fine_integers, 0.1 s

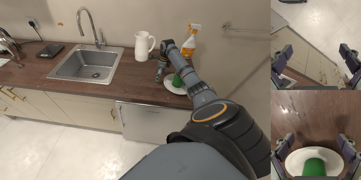R 489 -547 27, 0 0 -100, 43 -90 0, 99. L 402 337 257, 0 0 -100, 0 100 0, 106. Camera 116 -47 574, 52 -39 -76, -60 -80 0
48923,-54733,2687,-30622,-6857,-29,9926,40244,33671,25654,1,-31400,-28,10600

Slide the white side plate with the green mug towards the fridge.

50844,-54601,5393,-30655,-6869,-26,10599,40214,33660,25662,0,-31410,-7,10600
